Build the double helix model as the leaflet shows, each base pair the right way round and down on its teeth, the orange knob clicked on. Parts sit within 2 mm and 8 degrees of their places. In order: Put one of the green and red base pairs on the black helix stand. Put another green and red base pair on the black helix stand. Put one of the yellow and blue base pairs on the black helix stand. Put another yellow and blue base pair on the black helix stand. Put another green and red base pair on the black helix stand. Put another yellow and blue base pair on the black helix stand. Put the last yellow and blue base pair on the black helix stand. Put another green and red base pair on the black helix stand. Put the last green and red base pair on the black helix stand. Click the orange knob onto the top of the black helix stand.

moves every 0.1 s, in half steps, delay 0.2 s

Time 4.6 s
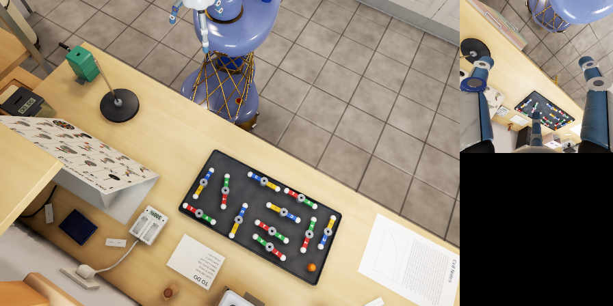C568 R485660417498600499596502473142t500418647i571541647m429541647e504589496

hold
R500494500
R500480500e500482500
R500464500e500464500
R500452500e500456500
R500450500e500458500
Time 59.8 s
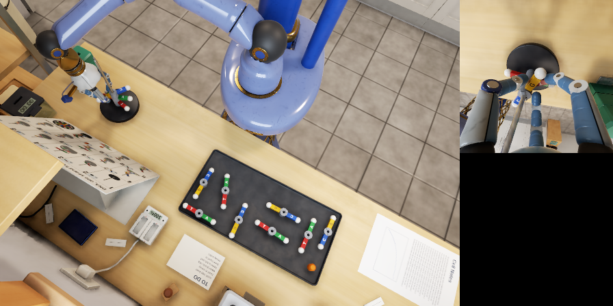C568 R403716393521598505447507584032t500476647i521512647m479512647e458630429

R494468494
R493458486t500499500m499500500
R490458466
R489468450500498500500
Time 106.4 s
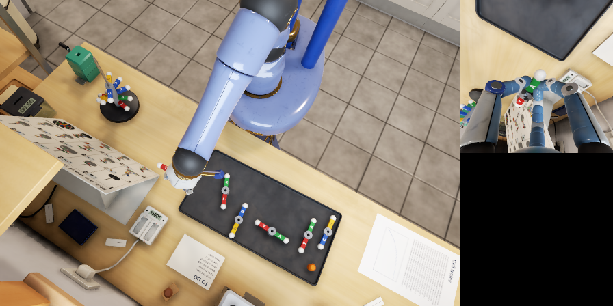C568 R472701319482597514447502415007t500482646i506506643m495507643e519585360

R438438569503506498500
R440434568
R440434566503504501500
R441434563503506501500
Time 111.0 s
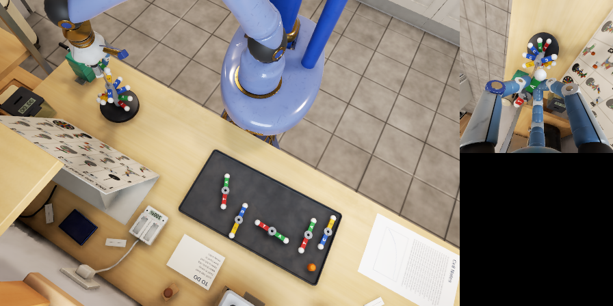C568 R414674389490597523434511425008t500482646i506506643m495506644e497584381

hold
R500508500
R500520500
R500536500
R500550500
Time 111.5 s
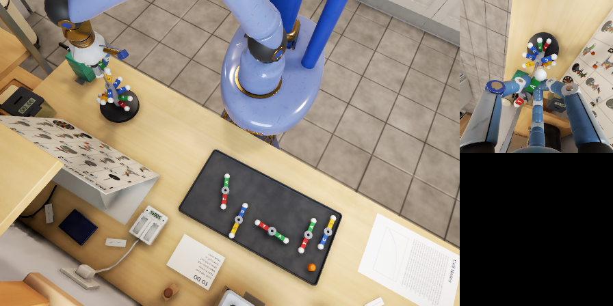C568 R414675389489597523434511425008t500482646i506506643m495506644e496584381

R500566500
R500576500
R500576500t500516492i488490491m513489490
R500566500t500518490i485489488m516488487
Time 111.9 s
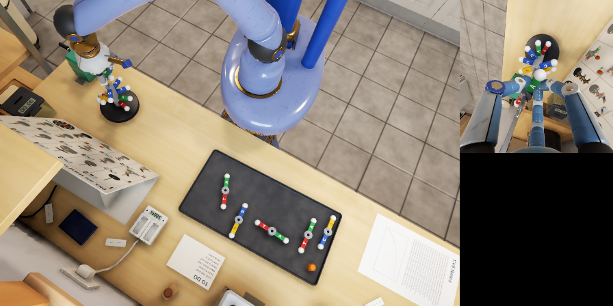C568 R414687389490597523434511425008t500482646i506506643m495506644e491588378

R500548500t500520489i483488486m518486485
R500532500t500518491i486489489m515488488
R500522500t500515492i488491491m513489490
R502514499t500514494i490492493m511490492
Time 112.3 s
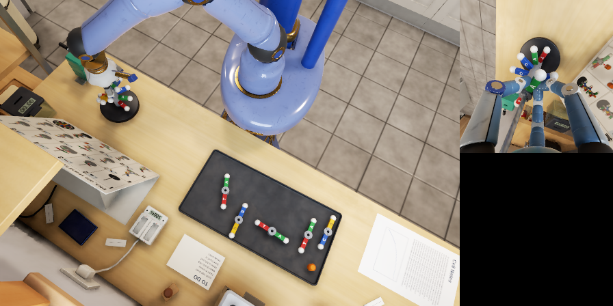C568 R414700389490597523434511425007t500482646i506506643m495506643e487592376

R500508500
R500504500t500511495i492494495m508492494
R499502498t500504498i497498498m503497498
R498500497t500500499i500501500m500501500
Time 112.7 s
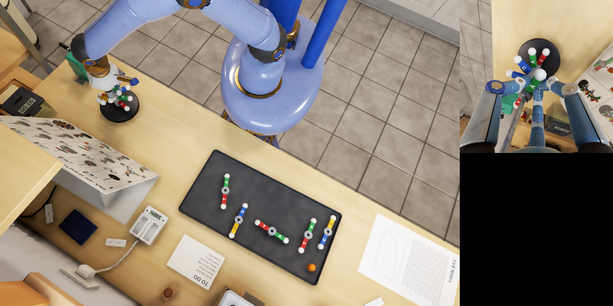C568 R414702389489597523434511425008t500481646i506506643m495506643e486592376

Rt500499500i501501500m499501500
Rt500499500i502501500m499501500
Rt500498500m498501500
Rt500495500i507503501m494503501
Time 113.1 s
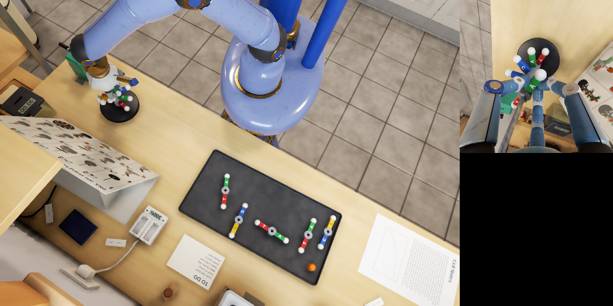C568 R414702389489597523434511425012t500479646i507508644m493507644e486592375

Rt500495500i510504502m490504502
Rt500497500i510503502m490503502
Rt500501500i507502502m492502501
Rm495501501
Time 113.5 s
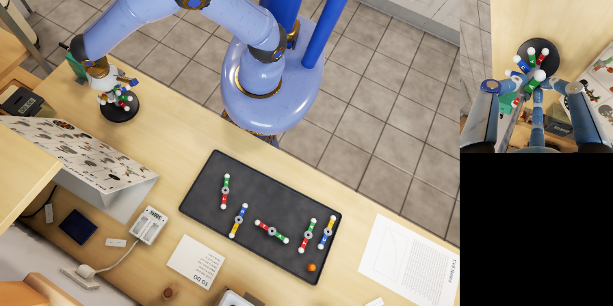C568 R414702389489597523434511425025t500474646i515511645m486510645e486592376

R500498500
R500494500
R499488498
R499482496
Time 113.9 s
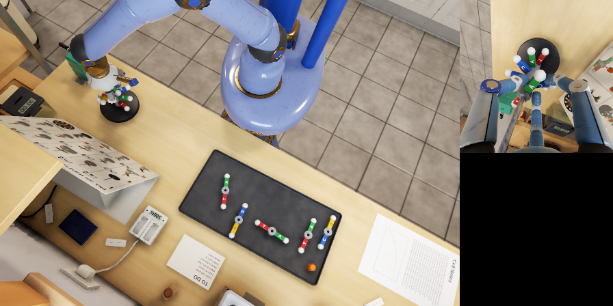C568 R414702389489597523434511425031t500476646i520512646m480512647e486592376

R501476494
R507470488
R516466480t500499500i502501500m499501500
R535476465500504500500
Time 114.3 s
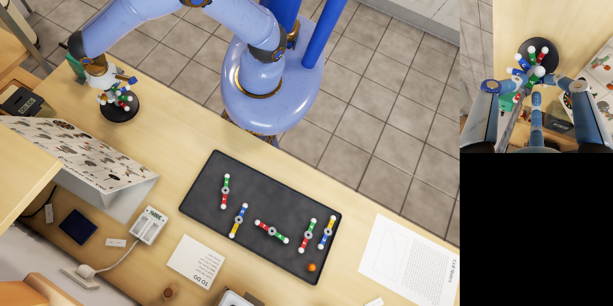C568 R414698388489597523434511425031t500476646i520512646m480512647e489590376

R555490452500508500500
R569508441500514500500m499500500
R576520433498520501500
R581524430498526501500
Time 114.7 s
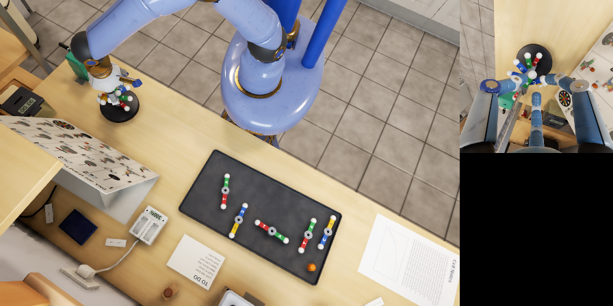C568 R423694379490597523432510428034t500475646i522513646m479513647e497586373

R584524428498528501500
R583524429498528501500
R579524431498530501500
R578524432497530499500
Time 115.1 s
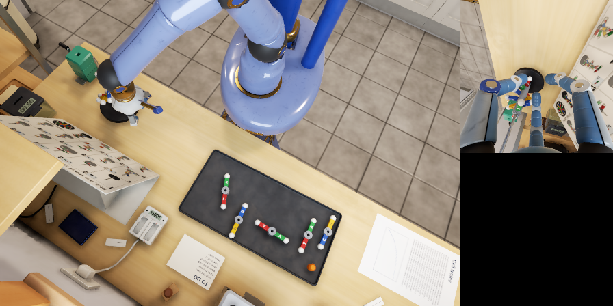C568 R441699364492597524419508442034t500475646i522513646m478512647e506585367

R580524433498528501500
R580524433498528501500
R580524433498530501500
R579522431498530501500
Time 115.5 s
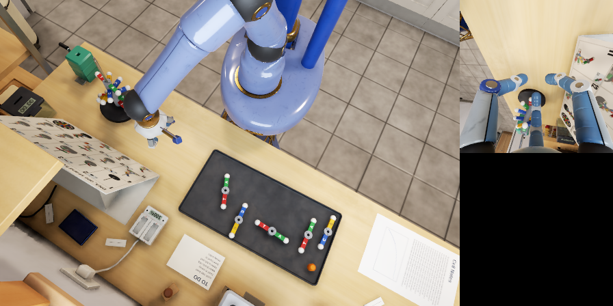C568 R458705350496597524408506461034t500475646i522513646m478512647e514587360

R581522430498528501500
R580524428498528501500
R580526428499530503500
R582526432499530503500
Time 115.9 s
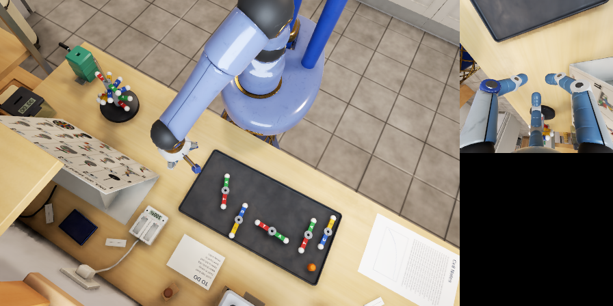C568 R475710335500597524402504481034t500475646i522513646m478512647e522590352

R583526433498528501500
R580526436498524501500
R575526439498522501500
R561530448498514501500
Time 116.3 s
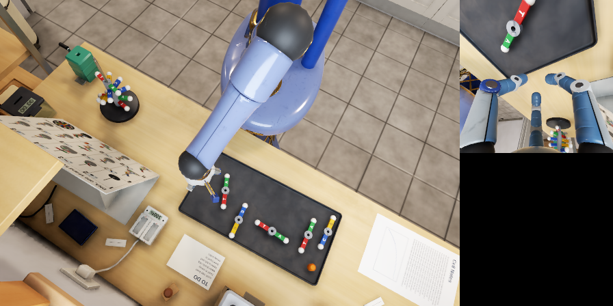C568 R493715320503597524400502503034t500475646i522513646m478512647e531595345

R545534459498508501500
R525534476
R511526491
R503514498
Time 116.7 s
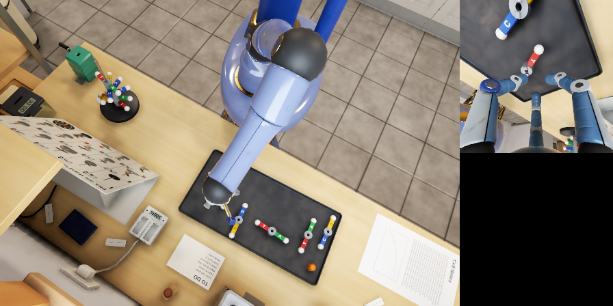C568 R505722309504597524401501512034t500475646i522513646m478512647e536601339

R500504500499500498500
hold
hold
hold
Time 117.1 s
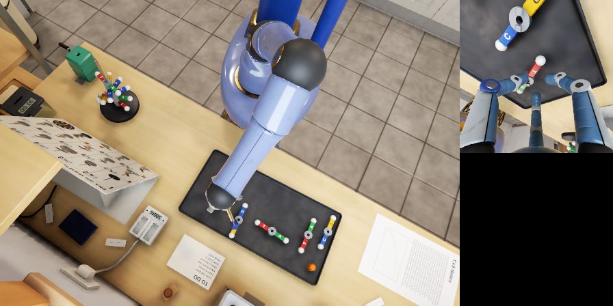C568 R506725309504597523401501513034t500475646i522513646m478512647e535602338

R503508498
R505518497
R505526497
R502532499
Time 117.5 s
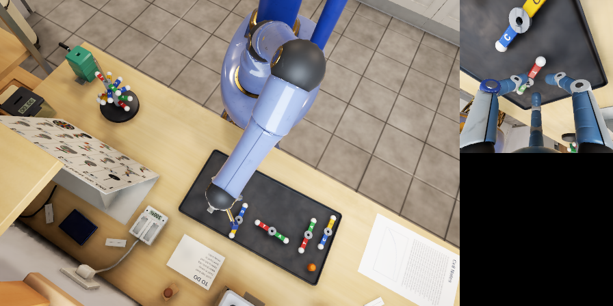C568 R506727308504597523401501513034t500475646i522513646m478512647e535604337

R500528500
R500518500t500502500i498499500m503499500
R500510500t500505500i496498500m505498500
Rm505497500
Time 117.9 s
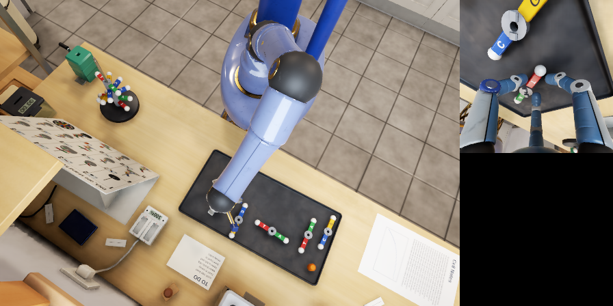C568 R506732308504597524401501513033t500475646i522513646m479512647e535607334

R499502498t500504500i496498500
Rt500502499i497498499m503498498
R500500500t500509496i489493495m512493494
Rt500516492i480488488m520488488
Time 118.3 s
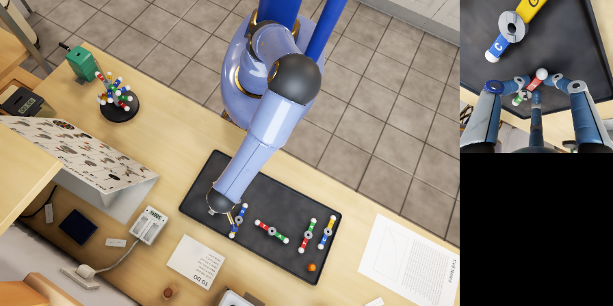C568 R506733308504597523401501513023t500480646i517511646m484509646e534608334

Rt500520490i478486485m522487485
Rt500519490i486489490m515488489
Rt500521489i489489492m511487491
Ri489488492m510486491
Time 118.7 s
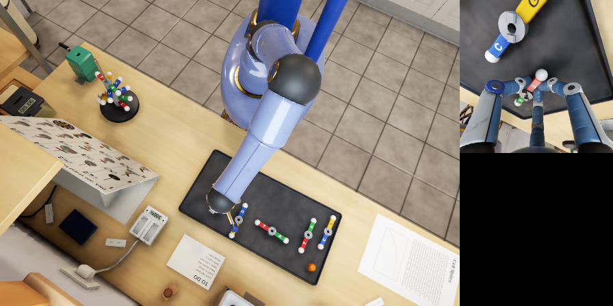C568 R506733308504597523401501513008t500483645i507507642m495507642e534608334

Rm510485491
Ri489487491
hold
Ri490486491m509484490
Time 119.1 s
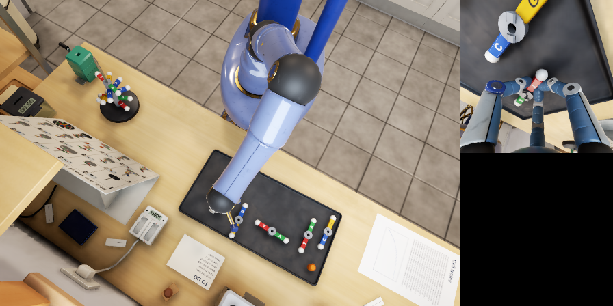C568 R506733308504597523401501513008t500483645i507507642m495507642e534608334

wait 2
R500490500t500520489i491487492m508483491
R500480500
R498462504
R493444507
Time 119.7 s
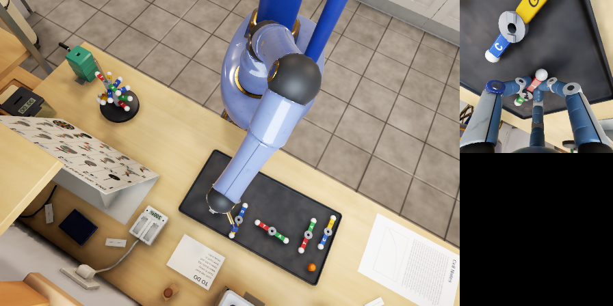C568 R506732308504597523401501513008t500483645i507507642m495507642e535606335

R480430518500494500500i492486493m507482491
R462428530500488500500
R444434539502478499500
R433444544502470499500t500522488i493487493m506482491
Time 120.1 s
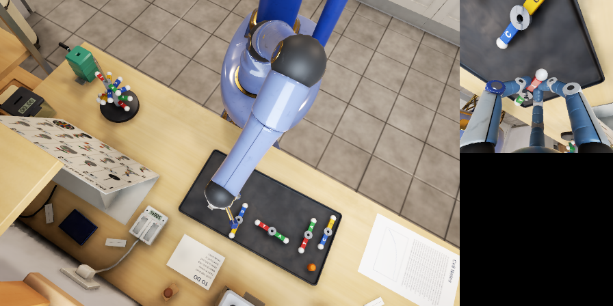C568 R503719311504597523400501510008t500482645i507506643m495506642e534597343

R428452547502466499500
R428456547502464499500i494487493m505482491
R428456547502464499500
R429456549502464499500
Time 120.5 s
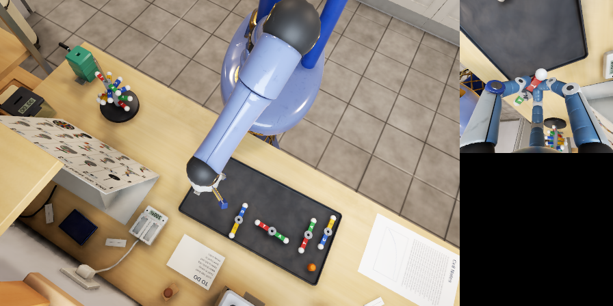C568 R489708320500597523401503488008t500482646i507506643m495506643e528589352

R429456549502462499500i496487494m504481492
R429456549502462499500
R433458551502464499500
R432460554502464499500
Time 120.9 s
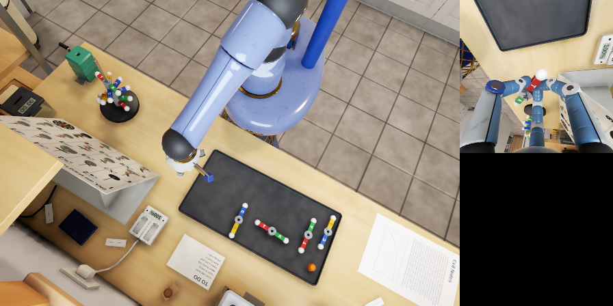C568 R474698331495597522408504461008t500482646i507506643m494506643e522584361

R432458557502464499500t500523487i497486494m504482492
R433456558502464499500
R437456561502464499500
R438458562502462499500
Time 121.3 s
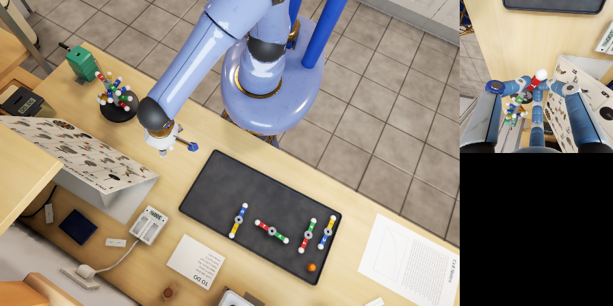C568 R459689342490597520422505438008t500482646i507506643m494506643e518580371

R441458563502462499500
R442458564502464499500i498485494m503482492
R443458566503464501500
R445460565503464501500
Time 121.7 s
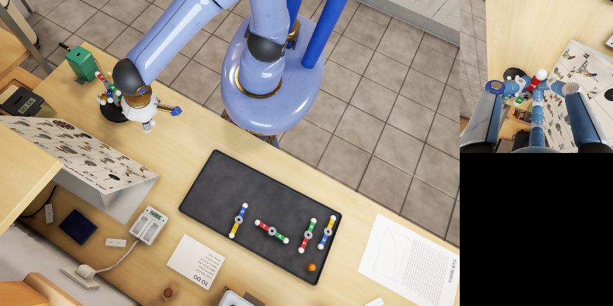C568 R446680356486598517442506419008t500482646i507506643m494506643e516577380

R445460565502464499500
R445460565502464499500
R444458568503464501500
R444456568503464501500
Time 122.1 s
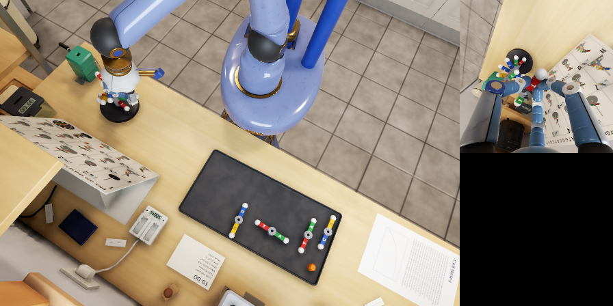C568 R434672370483598514466507406008t500482646i508506643m495506642e514576386

R445460565501470502500
R446466560501480502500t500524486i497486495m502483493
R453474548503488501500
R461484535502494499500
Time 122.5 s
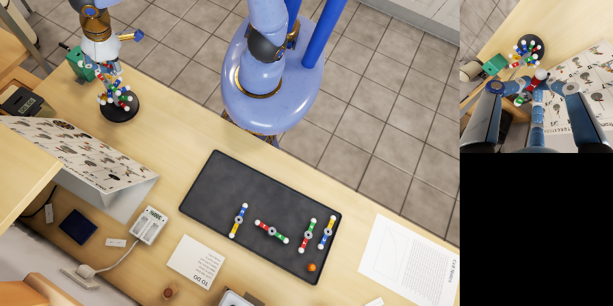C568 R421663384480597510489508401008t500482646i508506643m495506642e510577389

R475496521
R488506510
hold
R500502500
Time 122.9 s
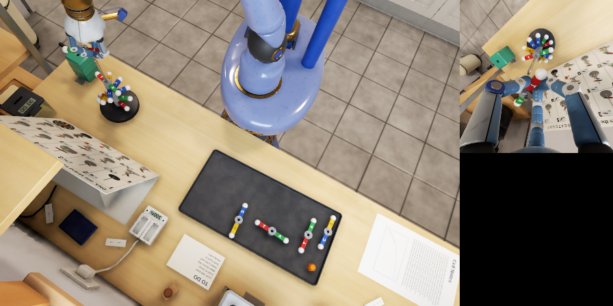C568 R414660391480598510493509401008t500482646i508506643m494506643e505578389

hold
hold
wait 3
R505506504498498501500
R510514508
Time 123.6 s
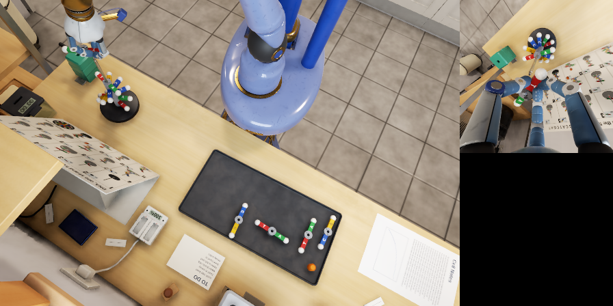C568 R414661391480597510493509401008t500482646i508506643m494506643e505578388

R512518511499498503500
R509518511
R504520507
R502522503
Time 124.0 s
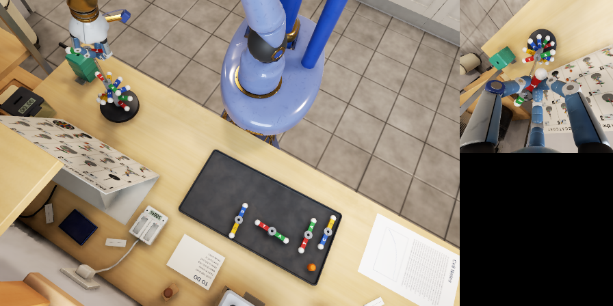C568 R416664393478597509494508400008t500482646i508506643m494506643e507578390

R500520500
R500518500
R502516499
R503514498
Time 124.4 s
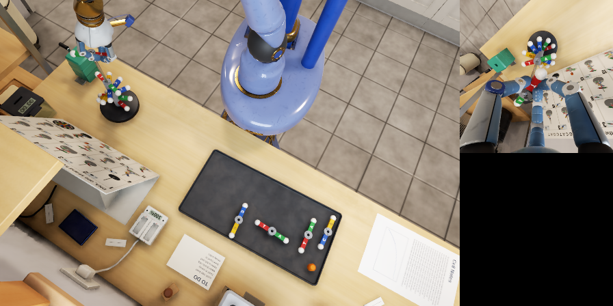C568 R416668393478597509494508400008t500482646i508506643m494506643e505578389

R503510498
R500506500
R498506501
R496506501
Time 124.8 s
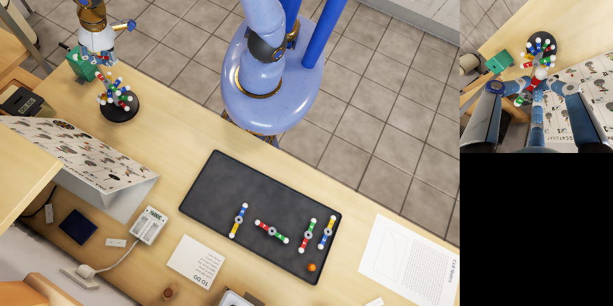C568 R417671393478597509494508400008t500482646i508506643m494506643e505578389

R497508499
R497508499
R497506499
hold
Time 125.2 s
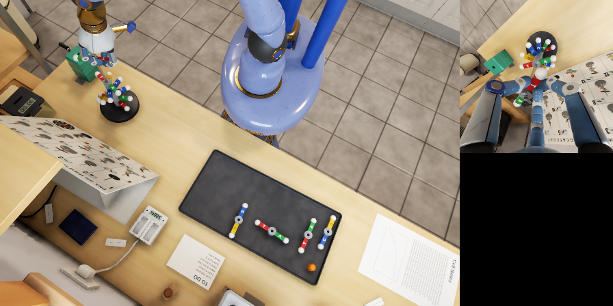C568 R417673393478597509494508401008t500482646i508506643m494506642e504579388

hold
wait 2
R497508499
R497516499t500524485m501483494
R497530499
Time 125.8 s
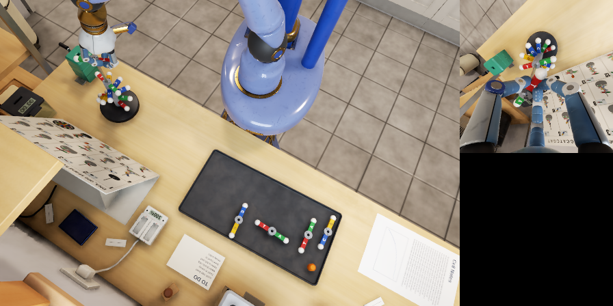C568 R417674393478597509494508401008t500482646i508506643m495506642e503579388

R498542501
R498556501
R497564499e472518483
R498562501e472518483
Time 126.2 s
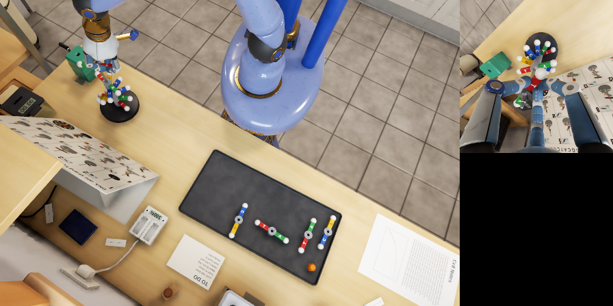C568 R416682393478597509494508401008t500482645i508506643m495506642e500581387

R498552501e475516488
R500538500
R500526500
R500518500t500520490i484490487m515489488
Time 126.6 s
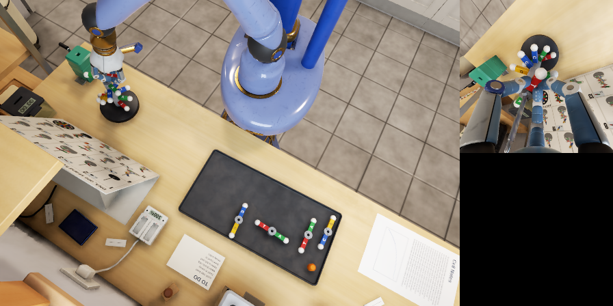C568 R416694393478597509494508401008t500482645i508506643m495506642e495584384

R500512500
R502508499
R501504497t500515493i489491492m510490492
R501502497t500505498i496497498m504496498
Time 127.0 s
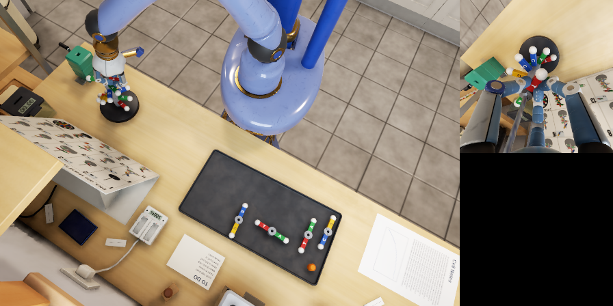C568 R416697393478597509494508401008t500483645i507507642m495507642e493585383

R501500497t500499500i501500500m499500500
Rt500499500i501500500m499501500
Rt500499500i502500500m498501500
Rt500499499i502501500m498501500
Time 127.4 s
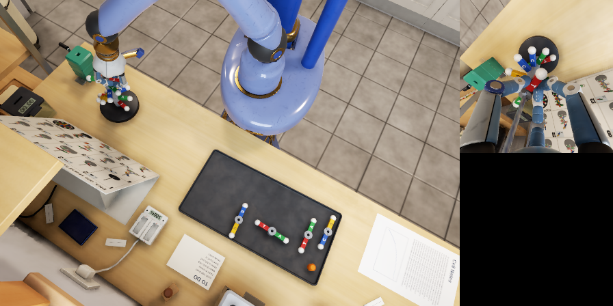C568 R417697393478597509494508401011t500480646i508508643m494508643e493585383

Rt500497499i503501500m498501500
Ri503501500m498501500
Rm498501500
Rt500500501i506502502m492503502
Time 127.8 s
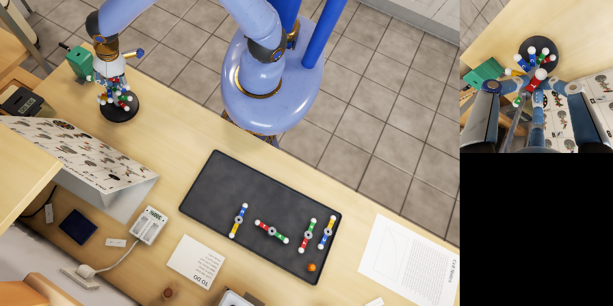C568 R417697393478597509494508400016t500477645i511509643m492509643e493585383

Ri507502503m491503503
R502498499t500500501i507502503m491502503
R502494499i505502502m494501502
R502488499
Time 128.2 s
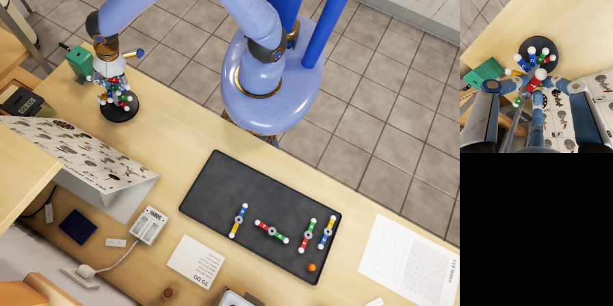C568 R417697393478597509494508400026t500477646i517511646m483511645e493585383

R502482499
R505478497t500499500
R512468492i501500500
R521462484t500498500i502501500m498501500
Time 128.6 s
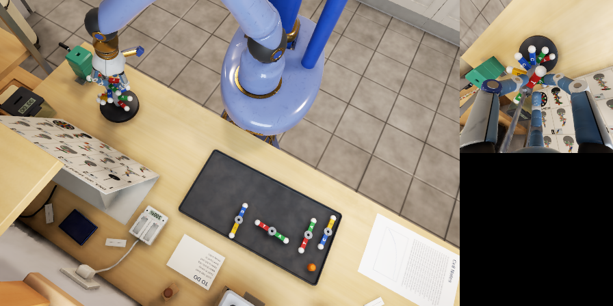C568 R417693392478597509494508400030t500477646i520512646m480512646e496584384

R536462467499506498500t500499500
R550470448499512498500
R562480433500520500500
R564486427500528500500
